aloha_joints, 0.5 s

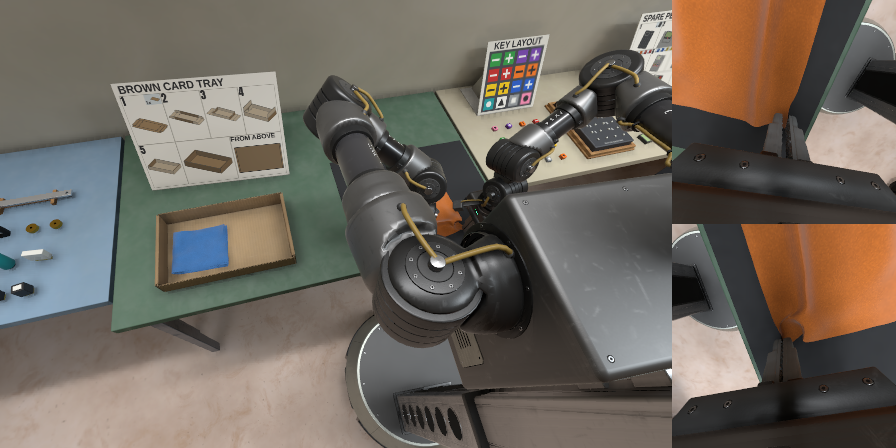R joints 82 8 -126 118 -59 -25 100, 345 -109 796, 3 1 -100, 99 10 3, 1. L joints 81 8 -127 124 -62 -29 120, 316 124 799, 3 1 -100, -99 -13 -4, 7. Torso joints 779. Base. Camera -16 389 1606, 47 -12 -88, -18 -98 4
[1.421, 0.135, -2.221, 2.162, -1.089, -0.512, 2.096, 0.06, 1.438, 0.142, -2.204, 2.064, -1.036, -0.443, 1.747, 0.01, 0.779, 0.000, 0.000, 0.000]

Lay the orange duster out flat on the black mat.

[1.486, 0.143, -2.189, 2.218, -1.117, -0.462, 2.139, 0.00, 1.502, 0.152, -2.169, 2.116, -1.068, -0.391, 1.788, 0.01, 0.779, 0.000, 0.000, 0.000]
